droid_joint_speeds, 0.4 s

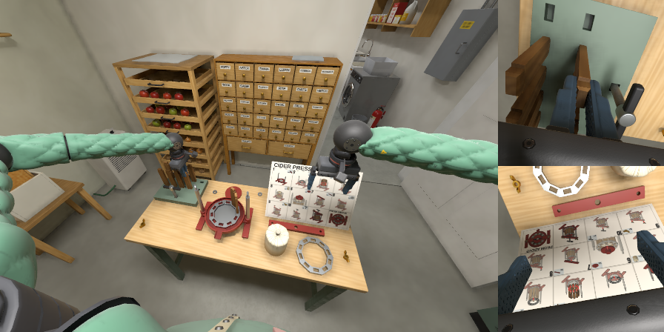R joints 87 56 -89 132 -93 90 -103, 568 -189 353, 0 0 -100, 0 100 0, 110. L joints 86 66 -108 101 83 -68 125, 728 477 155, 0 0 -100, -100 3 0, 11. Torso joints 836. Camera 146 16 802, 73 13 -67, 17 -99 0

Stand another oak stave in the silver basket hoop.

[0.00, 0.00, 0.00, 0.00, 0.00, 0.00, 0.00, 0.00, 0.05, 0.03, 0.04, 0.04, 0.02, -0.08, 0.00, 1.00, 0.000]
